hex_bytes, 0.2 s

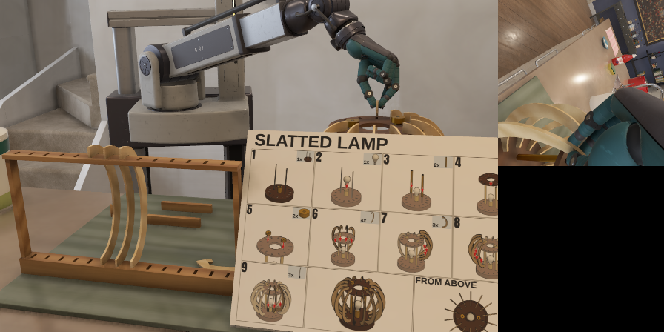R 256 230 1131, -11 90 -42, 97 1 -22, 0, tips 15 41 121, 24 56 121, 6 56 123, -8 29 64, -17 31 57. Base. Camera 1412, -1 30 95, 100 3 0

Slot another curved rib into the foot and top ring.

7F4803807800800800FFF800800800800800800800800800800800800800800800800800800
